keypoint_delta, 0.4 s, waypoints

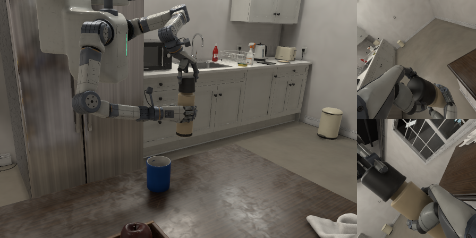R 59 388 1314, 58 6 81, 81 -5 -58, 54, tips 16 13 124, 21 83 125, 4 81 125, -12 83 121, -28 87 108. L 49 260 1300, 0 100 0, -77 0 -64, 64, tips 15 -8 125, 24 -87 125, 6 -88 125, -10 -42 56, -22 -42 51. Camera 539, 1 32 95, 100 -4 0

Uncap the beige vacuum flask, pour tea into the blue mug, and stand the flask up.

R500499500512500491489501507t503546486i499479498m500488497r500493500l500495501 L500489500510501511489500491t504452486i497526497m500524494r500501501l501500500
